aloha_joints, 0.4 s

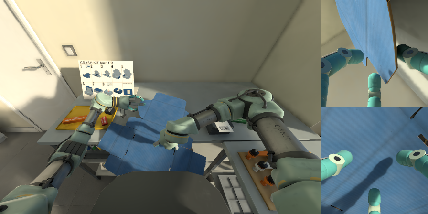R joints 87 21 -107 129 -156 94 94, 416 -23 880, 37 14 -92, -93 14 -35, 64, tips 0 -40 147, 34 20 147, -35 20 147. L joints 46 25 -22 69 -110 82 95, 656 124 942, 33 -87 -37, -13 34 -93, 41, tips 0 38 147, 21 -12 147, -21 -12 147. Torso joints 367. Base. Head 0 42. Camera 110 1 1408, 74 0 -67, 0 -100 0
[0.801, 0.432, -0.389, 1.196, -1.926, 1.429, 1.653, 0.29, 0.000, 0.038, 0.147, 0.021, -0.012, 0.147, -0.021, -0.012, 0.147, 1.517, 0.368, -1.868, 2.259, -2.728, 1.641, 1.635, 0.45, 0.000, -0.040, 0.147, 0.034, 0.020, 0.147, -0.035, 0.020, 0.147, 0.367, 0.000, 0.000, 0.000, -0.001, 0.733]

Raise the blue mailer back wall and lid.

[0.808, 0.430, -0.396, 1.169, -1.910, 1.437, 1.583, 0.08, 0.000, 0.021, 0.143, 0.004, -0.002, 0.140, -0.005, -0.003, 0.140, 1.520, 0.307, -1.958, 2.220, -2.752, 1.616, 1.591, 0.54, 0.000, -0.047, 0.147, 0.041, 0.024, 0.147, -0.041, 0.023, 0.147, 0.367, 0.000, 0.000, 0.000, 0.000, 0.732]
